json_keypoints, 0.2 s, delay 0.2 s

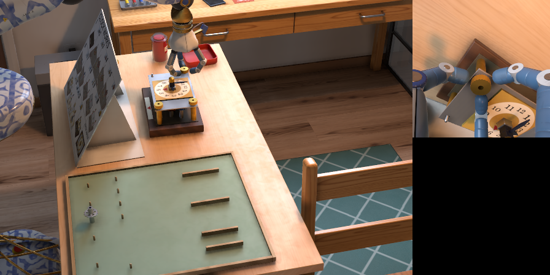R 683 149 87, 0 0 -100, 9 -100 0, 33, tips 0 -25 133, 21 12 133, -22 13 132. Base. Camera 428 -1663 1183, 14 79 -59, 98 -19 -2
{"arm": {"points": [682.9, 149.1, 207.3, 680.5, 175.5, 87.2, 685.4, 122.4, 87.3], "thumb": [0.0, -24.5, 132.8], "index": [21.2, 12.1, 132.8], "middle": [-21.6, 12.7, 132.5]}, "base": [0.0, 0.0, 0.000]}

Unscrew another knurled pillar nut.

{"arm": {"points": [683.1, 149.0, 206.7, 703.5, 166.1, 86.6, 662.5, 131.9, 86.7], "thumb": [0.0, -24.4, 132.0], "index": [21.7, 12.0, 132.6], "middle": [-21.8, 12.8, 132.5]}}
